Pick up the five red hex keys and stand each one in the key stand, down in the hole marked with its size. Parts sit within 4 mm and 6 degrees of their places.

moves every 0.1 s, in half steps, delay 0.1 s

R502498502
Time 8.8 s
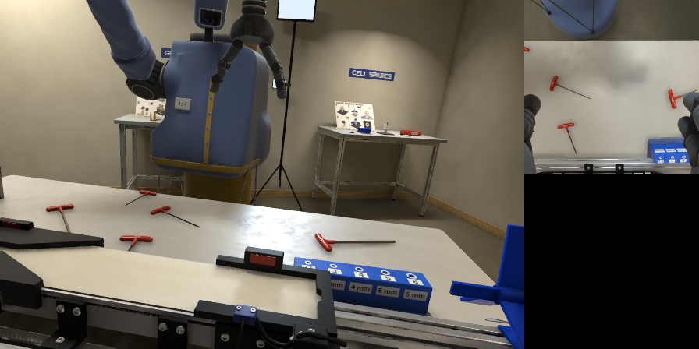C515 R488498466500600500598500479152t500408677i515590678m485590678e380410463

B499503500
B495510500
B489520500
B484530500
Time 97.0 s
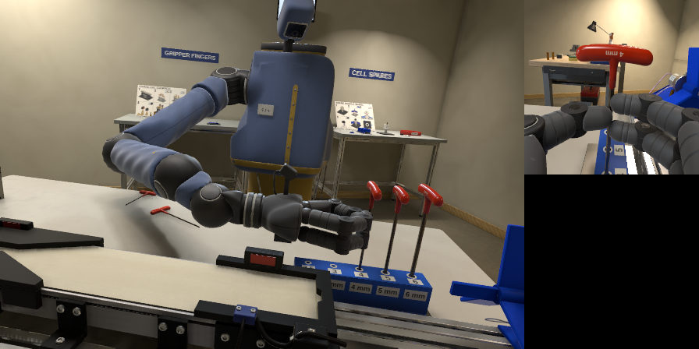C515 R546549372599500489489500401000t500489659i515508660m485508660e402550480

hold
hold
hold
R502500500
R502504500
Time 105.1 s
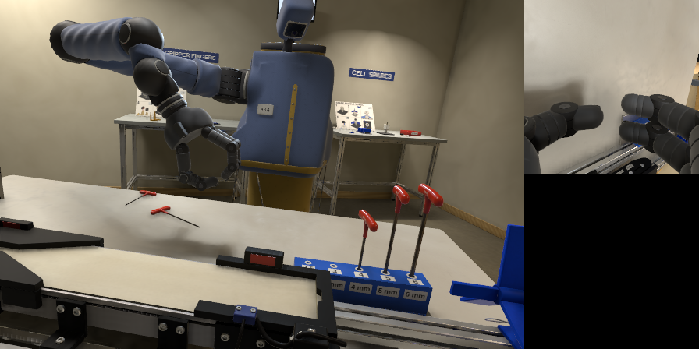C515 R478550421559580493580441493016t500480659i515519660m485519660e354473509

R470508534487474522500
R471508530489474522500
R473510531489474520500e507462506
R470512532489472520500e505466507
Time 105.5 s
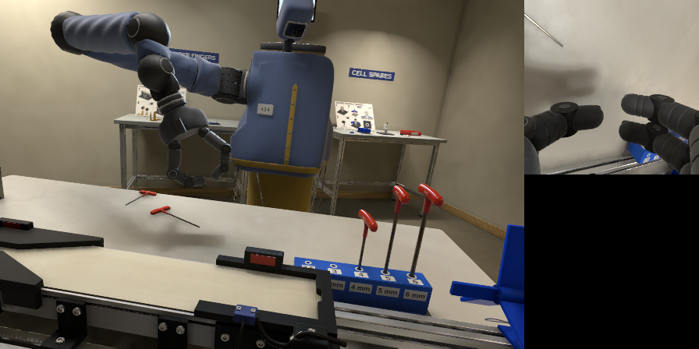C515 R471552428547588494587454515016t500480659i515519660m485519660e354466511

R470510532489472520500
R473514531491472521500
R473516531493472521500
R471514530493472521500
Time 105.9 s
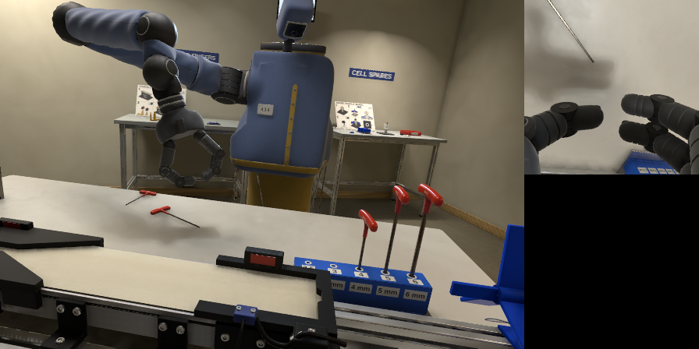C515 R464556435536593496587468537016t500480659i515519660m485519660e355460513

R468514532493470521500
R470516534496470520500
R473516531498472520500e511476496
R475516531498470520500
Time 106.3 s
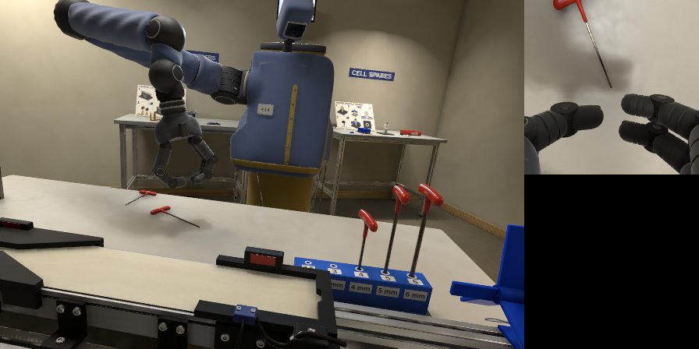C515 R456560441522597497580483557016t500480659i515519660m485519660e356456513

R472518533498470520500
R473518531498472520500
R476516527500474516500
R483512521501478515500
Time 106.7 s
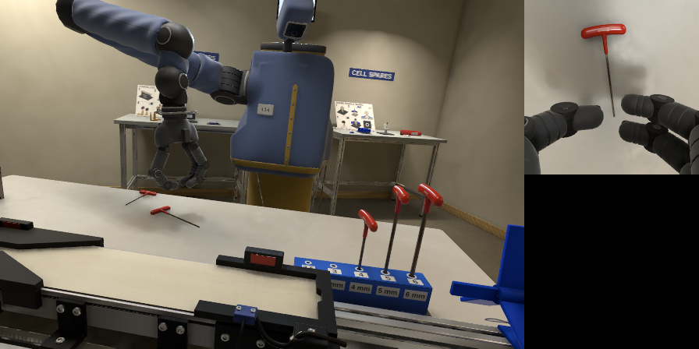C515 R449564448509600499567495574016t500480659i515519660m485519660e358451512

R486508517502484511500
R491506512500490508500
R496502507
R502498502502498502500
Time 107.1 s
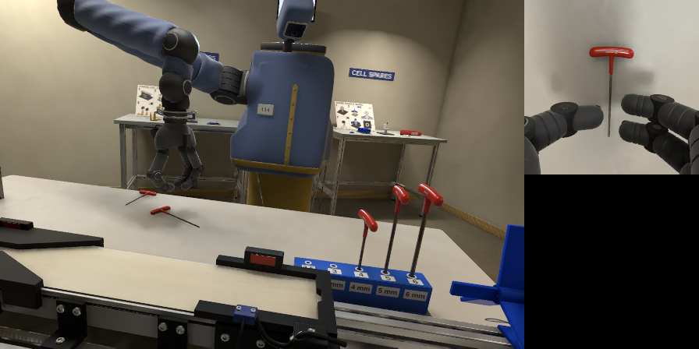C515 R445567452501600500557499582016t500480659i515519660m485519660e360450511

hold
hold
R502506502e498506500
R502518502e498508498
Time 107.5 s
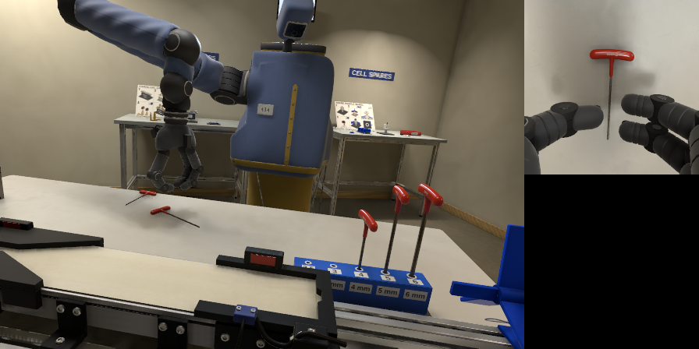C515 R445567452500600501556499583016t500480659i515519660m485519660e360450510

R502528502
R502532500
R502538500498500500500
R500540502
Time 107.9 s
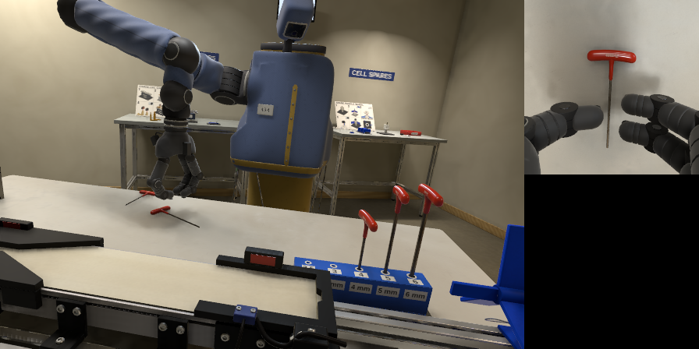C515 R445573452500600501556499583016t500480659i515519660m485519660e361452509

R499538504
R500536502500498502500
R502530502
R504524501e497512495
